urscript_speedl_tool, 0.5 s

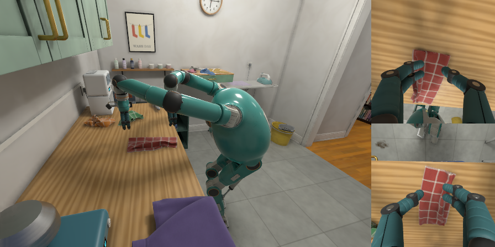R -71 424 877, 0 100 -1, 32 -1 -95, 37, tips 0 -27 146, 12 27 147, -12 26 146. L -311 423 817, 0 100 0, -32 0 95, 34, tips 0 25 144, 12 -26 146, -12 -25 146. Base. Camera 1433, 1 44 90, 100 -3 0

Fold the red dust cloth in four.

speedl(in_tool([0.021, -0.025, 0.006, -0.03, -0.02, -0.41]), a=5) # right
rq_move(188) # right
set_thumb([0.000, 0.008, 0.000]) # right
set_index([0.000, -0.008, 0.001]) # right
set_middle([0.000, -0.005, 0.001]) # right
speedl(in_tool([-0.071, -0.076, -0.008, -0.01, -0.06, -0.41]), a=5) # left
rq_move(188) # left
set_thumb([0.000, 0.018, 0.006]) # left
set_index([0.000, -0.010, 0.003]) # left
set_middle([0.000, -0.011, 0.003]) # left
set_base([0.000, 0.000, 0.000])
